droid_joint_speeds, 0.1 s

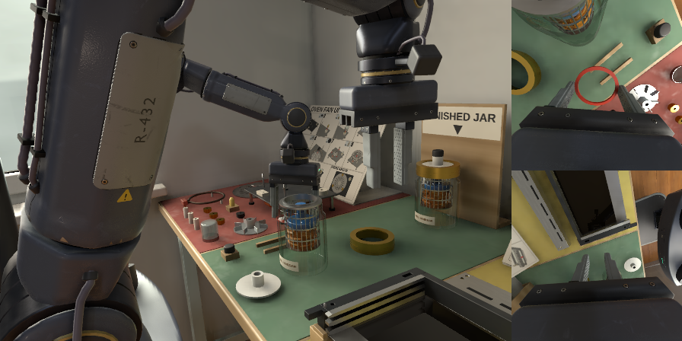R joints 0 18 18 86 -24 84 -53, 452 -194 232, 0 0 -100, -97 26 0, 28. L joints 5 41 19 84 -29 70 -109, 506 156 63, -12 -6 -99, -70 71 4, 82. Torso joints 455. Camera 104 -551 368, 40 89 -23, 90 -42 -9

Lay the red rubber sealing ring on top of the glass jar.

[0.00, 0.01, 0.00, -0.01, 0.00, 0.00, 0.00, 0.74, -0.23, -0.30, 0.10, -0.11, 0.09, 0.38, 0.13, 0.31, 0.000]
